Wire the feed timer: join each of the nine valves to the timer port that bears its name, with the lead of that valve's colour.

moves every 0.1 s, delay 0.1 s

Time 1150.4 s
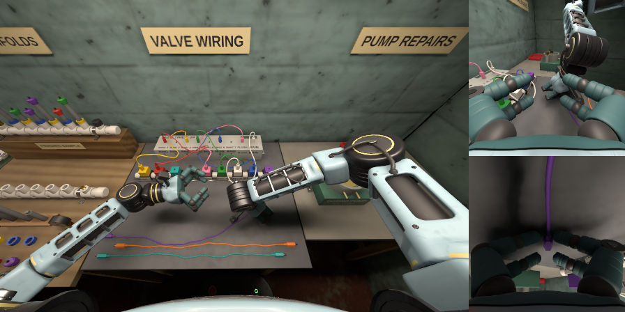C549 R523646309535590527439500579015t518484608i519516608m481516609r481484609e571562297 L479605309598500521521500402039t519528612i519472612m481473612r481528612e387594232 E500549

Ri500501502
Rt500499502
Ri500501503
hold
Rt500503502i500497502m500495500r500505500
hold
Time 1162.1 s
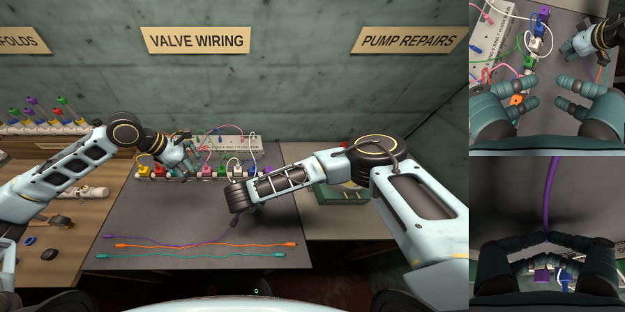C549 R514641312521590538413500549000t518491608i519508608m481506609r481494609e572561296 L470599322557581515526500404021t519519609i519481609m481481609r481519609e385573263 E500549

hold
hold
R501494499 L501500498500500499500t500506500i500494500m500494500r500505500
R501488499500501501500e501490501 L500501497501500497500t500509503i500491503m500491503r500508503
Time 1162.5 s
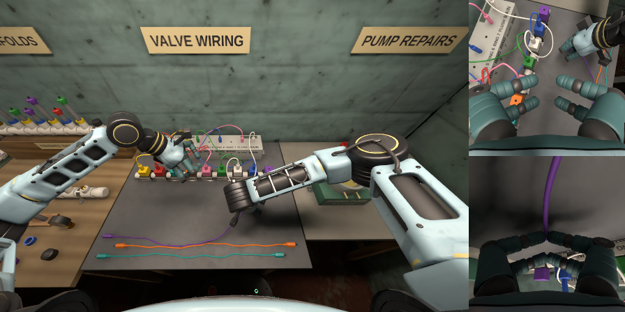C549 R514640312521590538413500549000t518491608i519508608m481506609r481494609e572561296 L470599322557581515526500404023t519520609i519481609m481481609r481520609e385573263 E500549

R500481499498502503500e507488500 L500502496502500494500
R498477499496503506500 L500502495502501492500t500504502r500505502
R496477499493505510500 L500503494503501489500
R494480499490507514500 L500503493503501487500
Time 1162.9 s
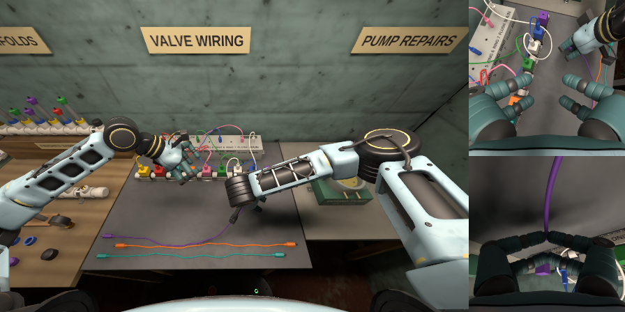C549 R513634312518592534415497552000t518491608i519508608m481506609r481494609e575557296 L470600321563576517526500403038t519527612i519473612m481473612r481527612e382573258 E500549

R493484499488509517500 L500504492504501485500
R492486498487509518500 L500504491504501484500
R491488498487509518500 L499505491504501484500
R491488498487509519500 L499505491504501484500
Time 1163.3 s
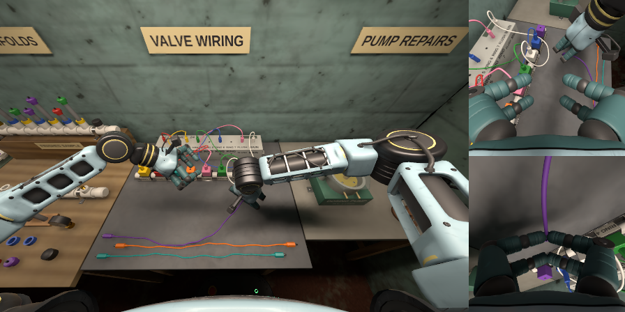C549 R510629311502598520422490561000t518491608i519508608m481506609r481494609e583557294 L470601319575563519524500403038t519527612i519473612m481473612r481527612e379573250 E500549

R491488499487510519500 L499505491504500484500
R492488499487510519500 L499504491504500484500
R492488499487510519500 L500505491504500484500
R492488499488510519500 L499505491504501484500
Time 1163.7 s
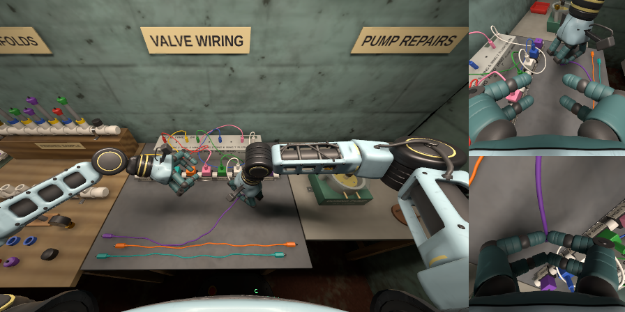C549 R506625311483598506432484571000t518491608i519508608m481506609r481494609e589560291 L469602316585548521524499403038t519527612i519473612m481473612r481527612e376571244 E500549

R492489498487510519500 L499505491504501484500
R492489498487509519500 L499505491504501484500
R492489498487509519500e515508489 L500505492504500484500
R491488498487509519500 L500505491504501484500
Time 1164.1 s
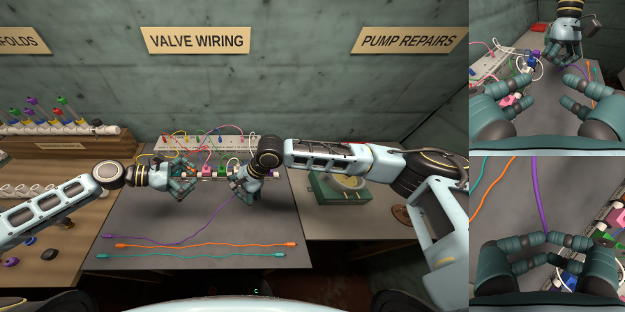C549 R503622310463593495443482580000t518491608i519508608m481506609r481494609e595563287 L469603313593531521523499403038t519527612i519473612m481473612r481527612e376574239 E500549

R491488498487510519500 L500505491504501484500
R491489499487510519500 L500505491504501484500e513531483
R492489498487510519500 L502505492504500485500e516534483
R492489498488510519500 L504504493504500486500e518534484
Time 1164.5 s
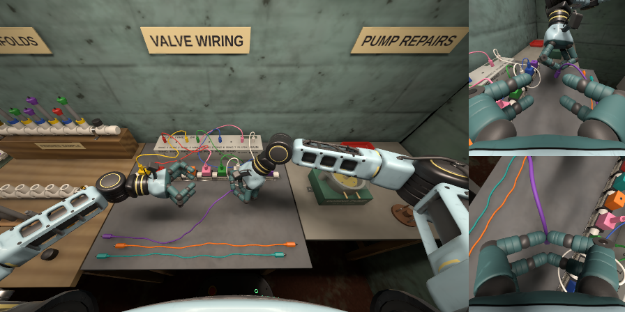C549 R499618310444582487456484588000t518492608i519508608m481506609r481494609e599566283 L469605311597513521521500402038t519527612i519473612m481473612r481527612e380583233 E500549

R492489498487510519500 L507503494503500488500e518530488
R491490498487509519500 L511502495502500491500e517526492
R491490498487509519500 L515501496502500494500
R491490498488509519500 L518501497
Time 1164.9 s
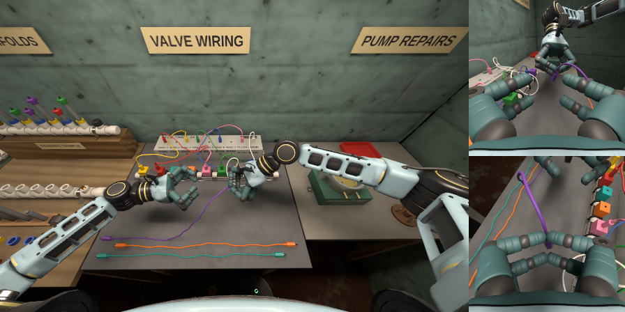C549 R496614309427566483469490594000t518492607i519507608m481506609r481494609e602571279 L472605310598501522522500402038t519527612i519473612m481473612r481527612e385592230 E500549

R492490497488509518500t500502500i500498499m500495497r500505497 L518500498
R493491498489509516500t500502499i500497498r500505496 L517500498
R494493498491507513500t500502499m500494496r500506496 L513499499
R495494498493506510500t500503498i500496497m500493495r500507495 L510499499
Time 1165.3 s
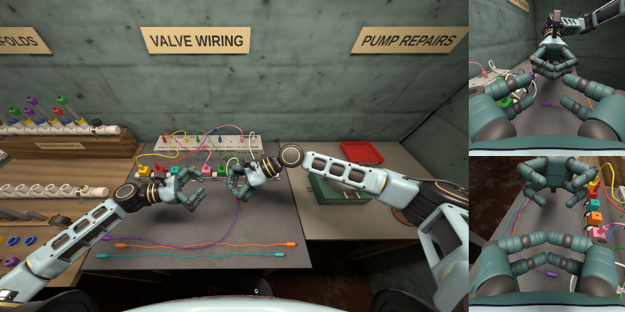C549 R493611309415550483479497598000t518493607i519506607m481506609r481494609e603576275 L477605309598500522522500402038t519527612i519473612m481473612r481527612e387595231 E500549

Ri500496497
R499498498498502504500t500502499i500497498m500494496r500506496
Rt500499501i500501501m500498499r500502499
R500499499
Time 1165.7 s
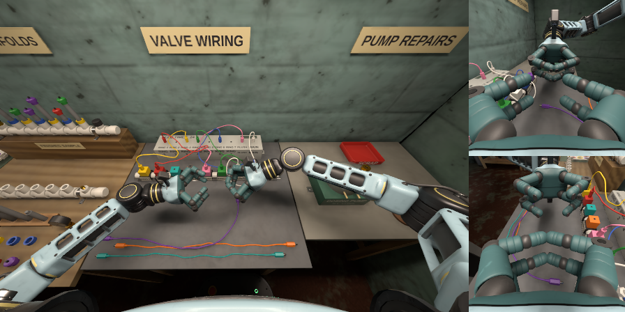C549 R492610308412544484482500598000t518494607i519506607m481506609r481494609e604578274 L479605309598500522522500402038t519527612i519473612m481473612r481527612e387595232 E500549

Rm500499499
Rr500502498
Rt500503498i500495497m500494495r500506495 Lt500497497i500503497m500503497r500496497
R501501500502499498500t500501499i500498498m500498497r500502497 L498498500499500503500t500498499i500503499m500503499r500497499
R502502500504497497500t500495500i500504500m500506499r500494499 L495497502499500506500t500490495i500515492m500515492r500485492
R503503502507494494500t500491501i500510501m500512500r500488500 L491496505497499512500t500496499i500503499m500503499r500497499
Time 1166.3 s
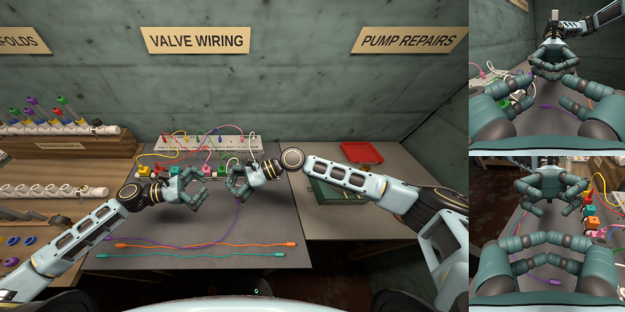C549 R492610309412545484482499598000t518493608i519506607m481507608r481494608e603577274 L479605309598502522522500402034t519525610i519475610m481475610r481525610e386593232 E500549

R504504503510491491500i500509502m500511501r500488501 L488494507496499517500t500495499i500504499m500504499r500496499
R504505504513489489500t500495501m500507501r500492501 L485493509495499521500t500494497i500508496m500508496r500492496
R505506504515488487500 L483492510494499523500t500500501i500500501m500500501r500500501
R505507505516487487500r500499500 L482491511494498524500t500500501i500499501
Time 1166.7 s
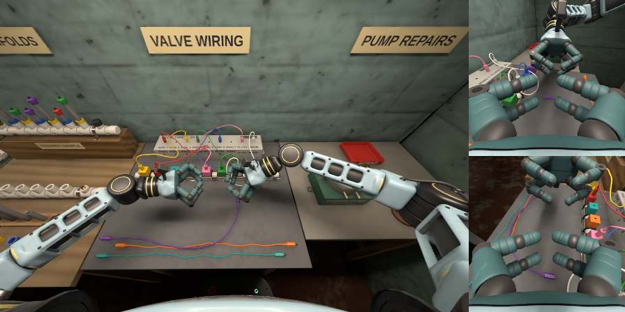C549 R493612310418555482472490595014t518485609i519515609m481517609r481483609e602575278 L475604312595521522522500402017t519517607i519484607m481484607r481516607e379582238 E500549

R506507505516486486500i500501500 L481491511494498525500t500502502
R506507505516486486500m500499500r500501500 L481491511494498525500
R506506505516487486500 L481491512494498526500
R505506504516487486500 L481492512494498526500
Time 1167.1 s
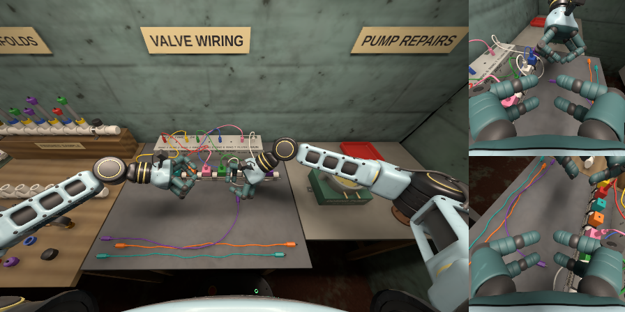C549 R495615312430569481456479587016t518484609i519516609m481517609r481483609e598571282 L469602316586547521524499403021t519519609i519481609m481481609r481519609e376572243 E500549

R505507504516487486500r500501500 L482492512494498526500
R505507504516487487500 L482492512494498525500
R505507504516487487500 L484492512494498523500
R505507504516487487500 L487493509496499519500
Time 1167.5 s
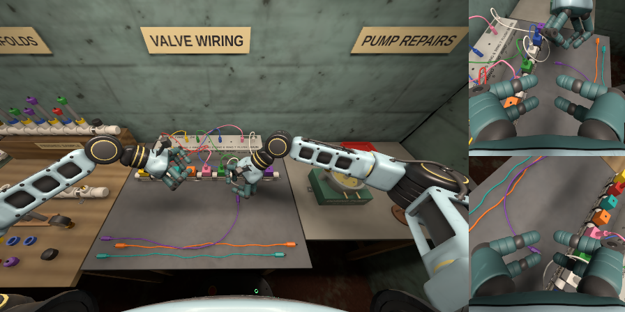C549 R497617313444582486440472575016t518484609i519516609m481516609r481484609e595568285 L462600320569570518525499403022t519519609i519481609m481481609r481519609e378571251 E500549

R505507504516487486500e488486511 L491495506497499514500
R505507504516486486500 L494497503498499509500
R505507504516486486500
R506507504516487486500
